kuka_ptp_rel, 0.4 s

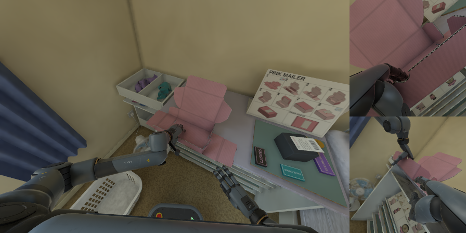R joints -48 82 -31 140 94 30 -59, 245 -223 721, 40 21 -89, 79 42 45, 48, tips 28 82 93, 33 143 96, 6 150 105, -22 145 97. L joints 26 43 -67 115 -2 -51 60, 493 5 764, 19 -10 -98, -86 47 -21, 96, tips 17 13 122, 29 -107 123, 6 -107 124, -18 -107 121. Torso joints 608. Base. Head 3 48. Camera 125 5 1362, 67 3 -74, 5 -100 0

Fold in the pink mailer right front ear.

R: PTP_REL {A1 4.33, A2 -11.43, A3 -7.53, A4 -9.29, A5 -10.22, A6 2.33, A7 3.81}
R: GRIP(48.0)
L: PTP_REL {A1 -0.02, A2 0.02, A3 0.01, A4 -0.04, A5 0.00, A6 0.08, A7 0.00}
L: GRIP(88.5)
